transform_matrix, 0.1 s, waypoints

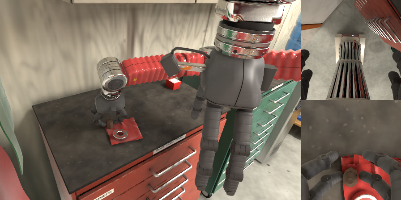R 674 -311 32, 18 -33 -93, -87 -50 0, 37, tips 19 -27 147, 18 26 147, -18 20 143, -18 -20 144. L 399 -5 266, 0 0 -100, 0 -100 0, 126, tips 18 74 147, 18 -74 147, -18 -74 147, -18 74 147. Camera 477 235 479, 8 -84 -53, -99 -14 7
right matrix: 0.462 -0.868 0.185 0.674 -0.803 -0.497 -0.327 -0.311 0.376 0.003 -0.927 0.032; gripper: 0.037; thumb: 0.019 -0.027 0.147; index: 0.018 0.026 0.147; middle: -0.018 0.020 0.143; ring: -0.018 -0.020 0.144
left matrix: 1.000 0.000 -0.001 0.399 0.000 -1.000 -0.001 -0.005 -0.001 0.001 -1.000 0.266; gripper: 0.126; thumb: 0.018 0.074 0.147; index: 0.018 -0.074 0.147; middle: -0.018 -0.074 0.147; ring: -0.018 0.074 0.147

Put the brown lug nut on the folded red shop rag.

right matrix: 0.471 -0.862 0.187 0.674 -0.799 -0.507 -0.325 -0.311 0.375 0.004 -0.927 0.035; gripper: 0.038; index: 0.018 0.027 0.147; middle: -0.018 0.026 0.146; ring: -0.018 -0.027 0.147
left matrix: 1.000 0.000 0.000 0.399 0.000 -1.000 0.000 -0.005 0.000 0.000 -1.000 0.266
